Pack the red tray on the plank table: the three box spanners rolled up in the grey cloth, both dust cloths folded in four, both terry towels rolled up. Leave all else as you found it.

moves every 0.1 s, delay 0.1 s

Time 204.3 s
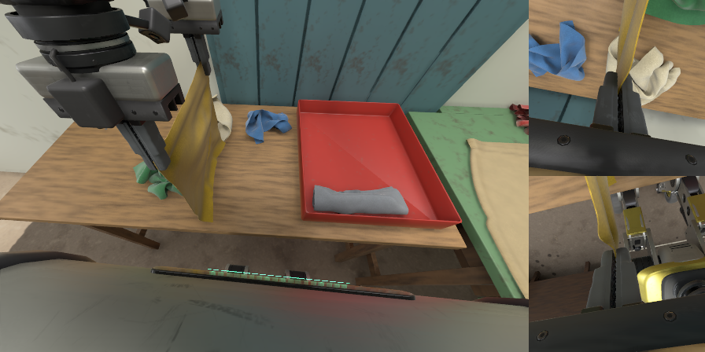C558 R463551286499598482600500494002e536487291 L468553352501600507400500507002e411509305 E505558

R529527498502500500500 L529527498
R531527498 L531528498
R533527498501500500500 L533527499
R533528498501500499500 L534528498
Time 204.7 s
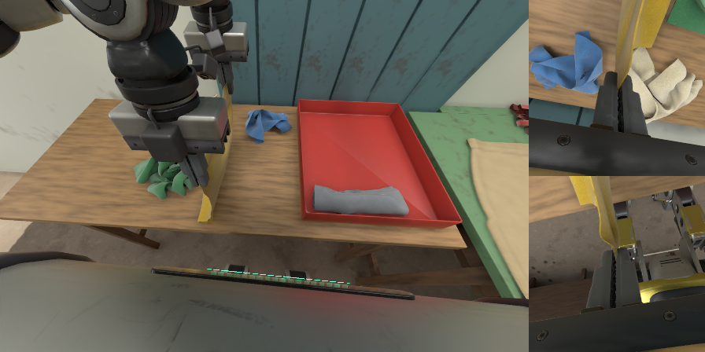C558 R475562286498599484600501494002e545487293 L480565351500600507400500507002e419513309 E505558

R534528498502500499500 L533528498
R534527498e522501501 L533527498
R534525498501500500500 L534525498
R533523498502500500500 L534523498e530510505
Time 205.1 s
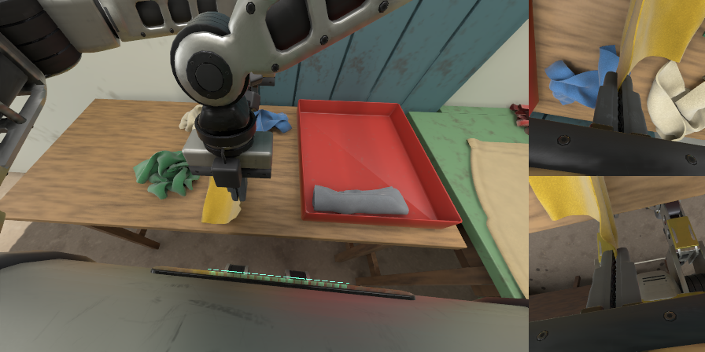C558 R490574285499599487600500494002e555488295 L494576351500600507400500507002e430519313 E505558

R532521497 L532521498e531508504
R530518498501500500500 L530518498e528508502
R525514498501500500500 L526515498
R515508499 L515509499
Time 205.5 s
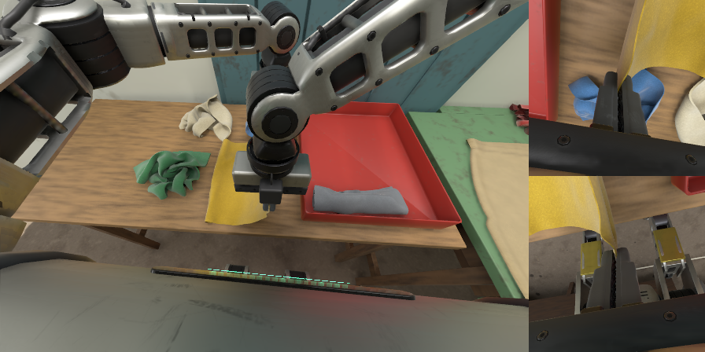C558 R502583284499599488600501494002e564489294 L506585350500600507400500507002e443523314 E505558

hold
hold
hold
R500500500
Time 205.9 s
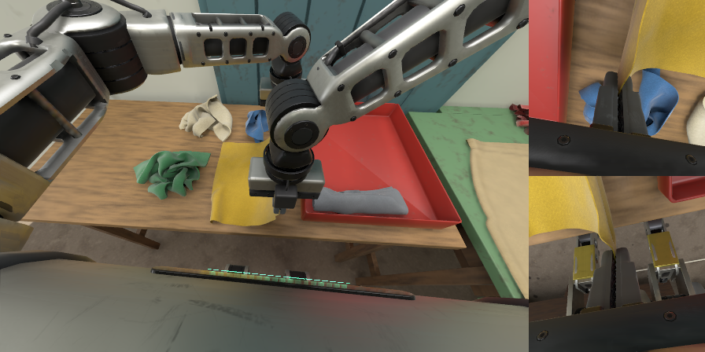C558 R507586283499599489600501494002e567489294 L511588349501600507400500507002e447525314 E505558

hold
hold
R509500501501501499500 L509499501
R517500501 L518499501
R522499500 L523499500
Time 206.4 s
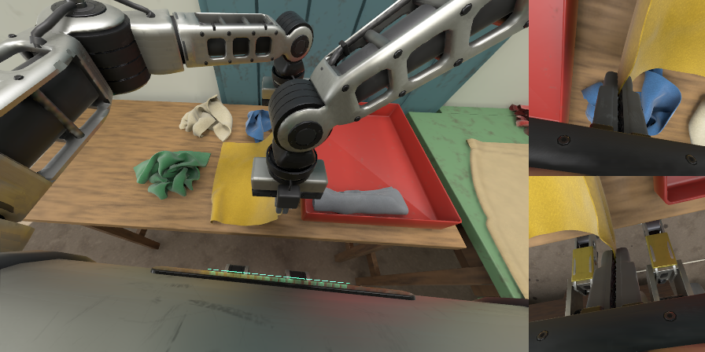C558 R509586284499599490600500494002e568489294 L513588349501600507400500507002e448525314 E505558

R522498499 L521498500
R520497499 L520497499
R518498499 L519497499
R517498499 L517498499
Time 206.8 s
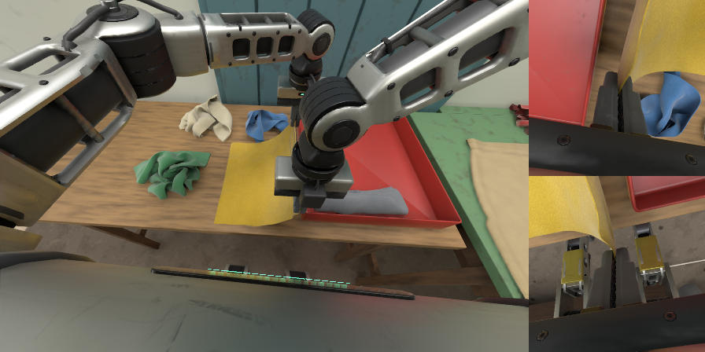C558 R518585283499600490600500493002e576488291 L523587349500600507400500507002e457526313 E505558

R514499499 L514499499
R508499499 L508499499
L503500500
R500500500
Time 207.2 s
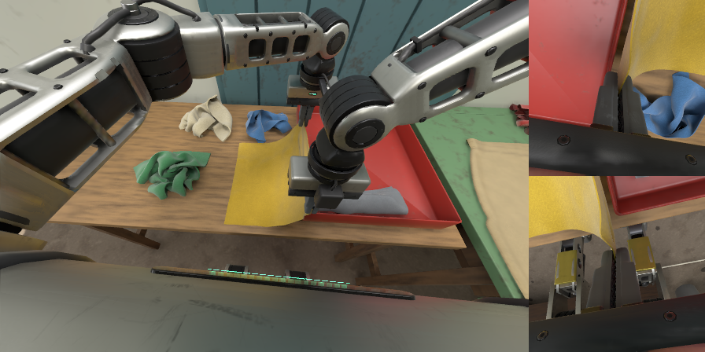C558 R523584283499600490600500493002e582488288 L527586349500600507400500507002e463526312 E505558

hold
hold
hold
hold
R487498501497500500500e488501505 L487497501499500500500
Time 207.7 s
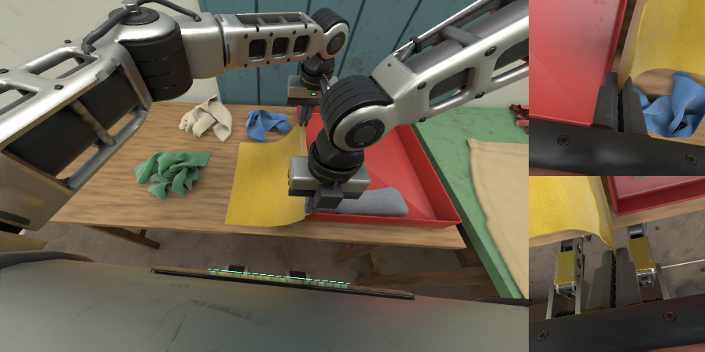C558 R523584283500600490600500493002e582488288 L528587349501600507400500507002e463526312 E505558

R474496502495500500500e478502510 L474495503498499500500e474494506
R466497503497500499500 L467496504498500497500e463494506
R466500502499500497500 L467499503498500494500
R465504502500500496500 L467503502498500491500
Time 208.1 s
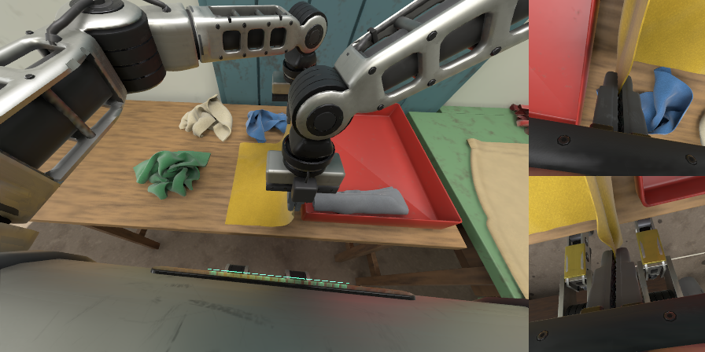C558 R512583284501599486600498493002e574488292 L517585350503600505400503507002e454524314 E505558

R465508502499500495500 L466506503498500489500
R465513503499500494500 L467512503498501488500
R466516503500499494500 L469516503498501488500
R469521502500499495500 L470520503498500489500
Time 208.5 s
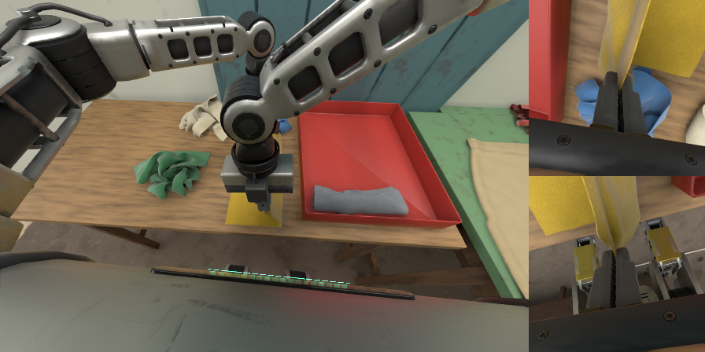C558 R499586285508599485599491493002e555492297 L505588351517599503402517507002e433528313 E505558

R471524502500500495500 L472522503499500489500
R473527502500500494500e464529503 L474525503499500488500
R475528502500500494500e471539504 L477527502499500488500e473518486
R479528502500500496500e481544505 L480527502499500490500
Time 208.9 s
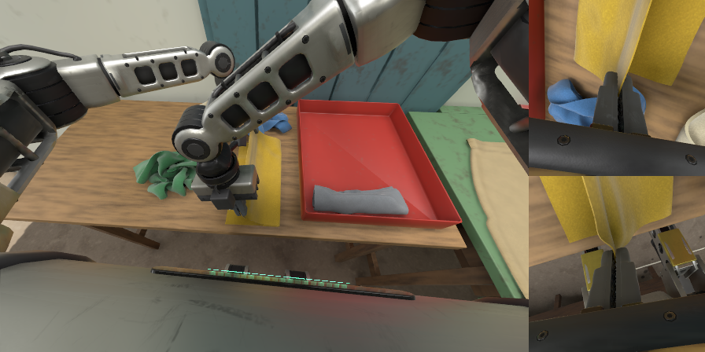C558 R487596286517597485598482494002e537503299 L493597352533594500406533506002e417537308 E505558

R483527502500499497500e486544503 L484526503499501492500
R487524502500499497500e488537500 L488522502499500494500
R490520501e491530499 L492517502499500495500
R494515501500500499500e496523499 L495512502e499506498
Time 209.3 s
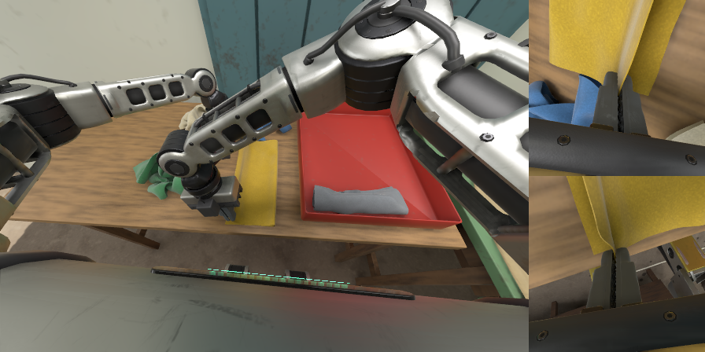C558 R479607287522596484597477495002e530520300 L486608353545589498411545506002e411543304 E505558

R497512501e499517499 L498509501499500499500e502505500
R499507501e500509500 L500505501e502504500
R500503500
hold
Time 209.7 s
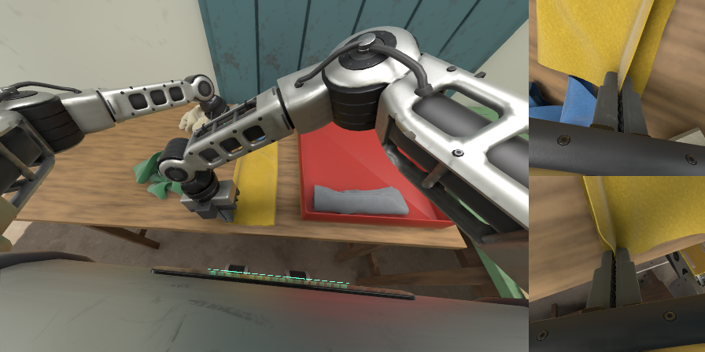C558 R477612287523596484597476495002e529528299 L484612353547588497412547505002e411546303 E505558

hold
R501500500500500500507 L500500500500500500515
R500500500 L500500500500500500507
Re501504500 L500499500
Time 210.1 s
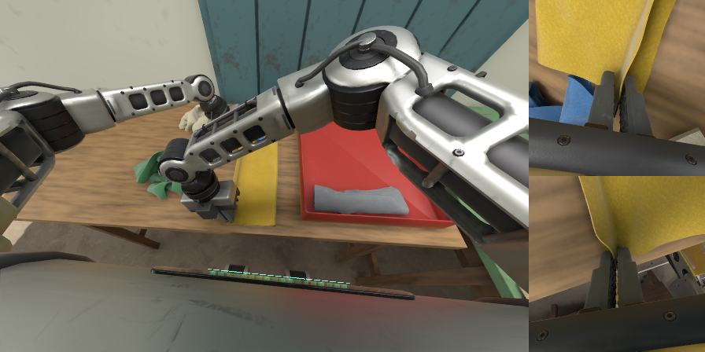C558 R477612287523596485597476495004e529528299 L484612353547588497412547505008e411546303 E505558

hold
R500500501500500500508 L500500500500500500508
Re503506501
R499499500
